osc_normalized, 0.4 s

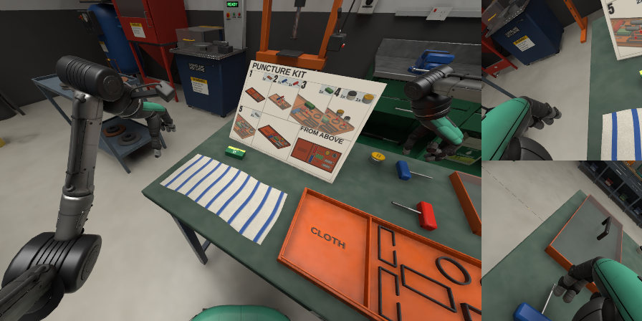R 532 -547 932, -1 0 -100, -44 -90 0, 40, tips 15 20 125, 24 74 126, 6 74 125, -10 40 66, -22 39 60. L 536 219 982, 0 0 -100, -100 0 0, 96, tips 15 12 123, 21 -106 124, 4 -106 125, -13 -107 122, -28 -104 102. Base. Head 0 34. Camera 161 0 1260, 72 0 -69, 0 -100 0

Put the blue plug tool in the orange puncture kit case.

[-0.019, 0.007, -0.208, 0.000, -0.013, -0.028, 0.18, 0.000, 0.000, 0.000, 0.000, 0.000, 0.000, 0.000, 0.000, 0.000, 0.000, 0.000, 0.000, 0.000, 0.000, 0.000, 0.000, 0.000, 0.000, 0.000, 0.000, 0.000, -1.00, 0.000, 0.000, 0.000, 0.000, 0.000, 0.000, 0.000, 0.000, 0.000, 0.000, 0.000, 0.000, 0.000, 0.000, 0.000, 0.000, 0.000, 0.000, 0.000, 0.000]
